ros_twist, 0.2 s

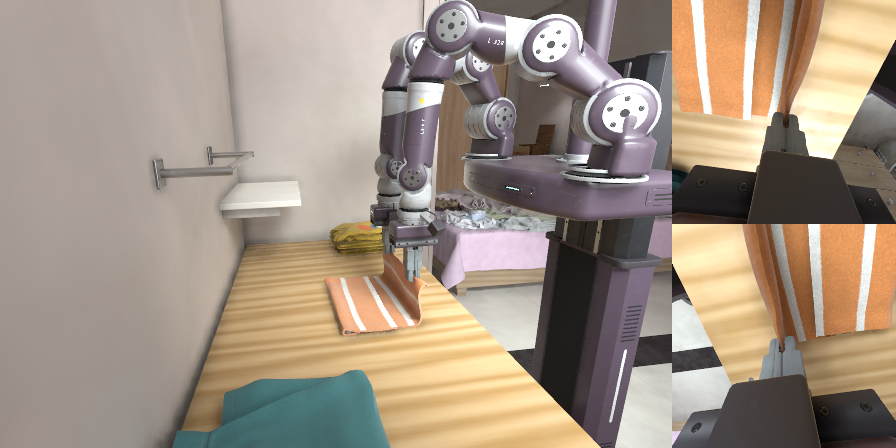R 353 -141 885, 0 -1 -100, 100 0 0, 5. L 353 38 885, -1 0 -100, -100 0 1, 4. Base. Camera 627 756 1212, -14 -96 -26, -99 15 -3

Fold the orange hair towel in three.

right_twist: {linear: {x: 0.059, y: 0.003, z: 0.028}, angular: {x: 0.00, y: 0.00, z: 0.00}}
right_gripper: {position: 0.004}
left_twist: {linear: {x: 0.060, y: -0.005, z: 0.028}, angular: {x: 0.00, y: 0.00, z: 0.00}}
left_gripper: {position: 0.000}
cmd_vel: {linear: {x: 0.000, y: 0.000}, angular: {z: 0.00}}
